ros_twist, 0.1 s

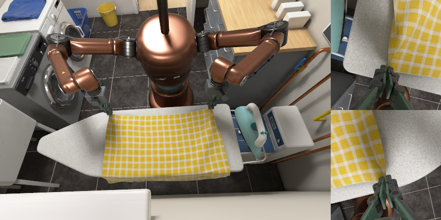R 557 -339 947, 12 0 -99, 0 -100 0, 2. L 557 227 947, 12 0 -99, 0 -100 0, 2. Camera 964 22 1730, -45 -5 -89, 3 100 -7

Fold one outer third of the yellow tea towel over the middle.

right_twist: {linear: {x: -0.190, y: -0.002, z: -0.035}, angular: {x: 0.02, y: 0.13, z: -0.06}}
right_gripper: {position: 0.000}
left_twist: {linear: {x: -0.192, y: -0.002, z: -0.035}, angular: {x: 0.06, y: 0.24, z: -0.01}}
left_gripper: {position: 0.000}
